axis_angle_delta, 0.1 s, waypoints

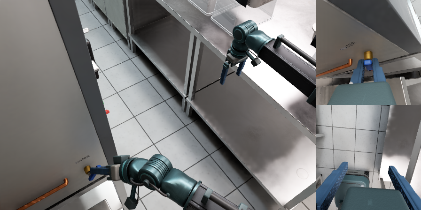R 793 -170 1000, 0 0 -100, 0 -100 0, 80. L 680 482 1091, 63 47 -62, -2 -79 -62, 14. Camera 317 502 1857, 49 -32 -81, -54 -84 0

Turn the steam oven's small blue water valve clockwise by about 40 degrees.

right position: 0.1 0.0 0.0
left position: 0.0 -0.2 -0.3; rotation: 0.71 0.71 -0.05 9.3; gripper: 0.0
